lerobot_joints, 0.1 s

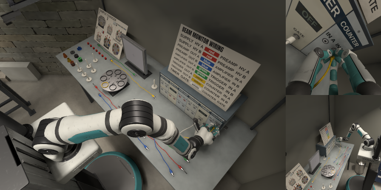R joints 42 63 92 -48 -51 110, 696 -371 145, 94 -6 -35, -7 -100 -1, 7, tips 0 -12 146, 9 -4 146, 5 8 147, -7 11 147, -15 -5 147. Torso joints 844. Base. Camera 186 -435 1064, 34 46 -82, 74 -67 -7
{"j1.pos": 41.6, "j2.pos": 63.4, "j3.pos": 91.9, "j4.pos": -47.8, "j5.pos": -51.5, "j6.pos": 110.0, "grip.pos": 5, "thumb_x.pos": 0.0, "thumb_y.pos": -12.2, "thumb_z.pos": 146.3, "index_x.pos": 9.3, "index_y.pos": -3.5, "index_z.pos": 146.1, "middle_x.pos": 5.3, "middle_y.pos": 8.0, "middle_z.pos": 146.8, "ring_x.pos": -7.5, "ring_y.pos": 10.7, "ring_z.pos": 147.0, "little_x.pos": -14.8, "little_y.pos": -5.2, "little_z.pos": 146.5, "t1.pos": 843.9, "forward.pos": 0.0, "left.pos": 0.0, "turn_left.pos": 0.0}

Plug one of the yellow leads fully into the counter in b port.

{"j1.pos": 41.0, "j2.pos": 63.9, "j3.pos": 90.5, "j4.pos": -47.5, "j5.pos": -50.7, "j6.pos": 110.5, "grip.pos": 4, "thumb_x.pos": 0.0, "thumb_y.pos": 4.6, "thumb_z.pos": 136.3, "index_x.pos": -13.5, "index_y.pos": 4.6, "index_z.pos": 129.3, "middle_x.pos": -9.6, "middle_y.pos": -12.7, "middle_z.pos": 128.9, "ring_x.pos": 7.4, "ring_y.pos": -10.1, "ring_z.pos": 130.0, "little_x.pos": 9.1, "little_y.pos": 2.8, "little_z.pos": 130.6, "t1.pos": 843.8, "forward.pos": 0.1, "left.pos": 0.0, "turn_left.pos": 0.0}
